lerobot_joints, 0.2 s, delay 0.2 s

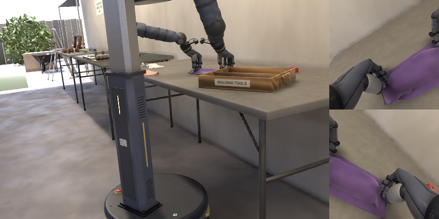R joints 18 10 -39 75 -5 -54 50, 548 -89 825, 0 7 -100, 100 -9 0, 0, tips 16 41 123, 21 57 125, 4 57 125, -12 55 121, -28 56 109. L joints 31 22 -60 71 12 -45 53, 567 106 825, -1 -7 -100, -100 9 0, 0, tips 16 -42 123, 21 -57 125, 4 -55 124, -13 -55 122, -28 -56 109. Torso joints 882. Base. Camera -1029 -1042 1086, 72 65 -25, 65 -75 -8
{"right_j1.pos": 17.9, "right_j2.pos": 10.5, "right_j3.pos": -39.3, "right_j4.pos": 74.8, "right_j5.pos": -5.3, "right_j6.pos": -53.6, "right_j7.pos": 50.0, "right_grip.pos": 0, "right_thumb_x.pos": 16.1, "right_thumb_y.pos": 41.4, "right_thumb_z.pos": 122.6, "right_index_x.pos": 21.1, "right_index_y.pos": 56.8, "right_index_z.pos": 125.2, "right_middle_x.pos": 4.1, "right_middle_y.pos": 56.6, "right_middle_z.pos": 124.7, "right_ring_x.pos": -12.4, "right_ring_y.pos": 54.6, "right_ring_z.pos": 121.2, "right_little_x.pos": -27.8, "right_little_y.pos": 56.1, "right_little_z.pos": 109.4, "left_j1.pos": 31.2, "left_j2.pos": 21.9, "left_j3.pos": -60.5, "left_j4.pos": 71.3, "left_j5.pos": 12.5, "left_j6.pos": -44.6, "left_j7.pos": 52.6, "left_grip.pos": 0, "left_thumb_x.pos": 16.0, "left_thumb_y.pos": -41.9, "left_thumb_z.pos": 122.5, "left_index_x.pos": 21.1, "left_index_y.pos": -56.7, "left_index_z.pos": 125.2, "left_middle_x.pos": 4.2, "left_middle_y.pos": -55.4, "left_middle_z.pos": 124.4, "left_ring_x.pos": -12.5, "left_ring_y.pos": -54.7, "left_ring_z.pos": 121.7, "left_little_x.pos": -27.9, "left_little_y.pos": -56.4, "left_little_z.pos": 109.4, "t1.pos": 881.8, "forward.pos": 0.0, "left.pos": 0.0, "turn_left.pos": 0.0}

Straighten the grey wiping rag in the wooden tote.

{"right_j1.pos": 18.5, "right_j2.pos": 10.2, "right_j3.pos": -39.2, "right_j4.pos": 73.7, "right_j5.pos": -5.1, "right_j6.pos": -53.2, "right_j7.pos": 49.8, "right_grip.pos": 19, "right_thumb_x.pos": 15.1, "right_thumb_y.pos": 30.6, "right_thumb_z.pos": 124.3, "right_index_x.pos": 20.8, "right_index_y.pos": 63.6, "right_index_z.pos": 125.2, "right_middle_x.pos": 4.1, "right_middle_y.pos": 63.9, "right_middle_z.pos": 125.5, "right_ring_x.pos": -12.4, "right_ring_y.pos": 63.5, "right_ring_z.pos": 121.2, "right_little_x.pos": -27.6, "right_little_y.pos": 66.3, "right_little_z.pos": 109.4, "left_j1.pos": 31.6, "left_j2.pos": 21.4, "left_j3.pos": -60.5, "left_j4.pos": 70.2, "left_j5.pos": 12.8, "left_j6.pos": -44.2, "left_j7.pos": 52.1, "left_grip.pos": 19, "left_thumb_x.pos": 15.1, "left_thumb_y.pos": -29.8, "left_thumb_z.pos": 124.3, "left_index_x.pos": 20.8, "left_index_y.pos": -63.2, "left_index_z.pos": 125.7, "left_middle_x.pos": 4.2, "left_middle_y.pos": -62.9, "left_middle_z.pos": 125.6, "left_ring_x.pos": -12.5, "left_ring_y.pos": -63.8, "left_ring_z.pos": 121.7, "left_little_x.pos": -27.9, "left_little_y.pos": -66.1, "left_little_z.pos": 109.4, "t1.pos": 881.8, "forward.pos": 0.0, "left.pos": 0.0, "turn_left.pos": 0.0}
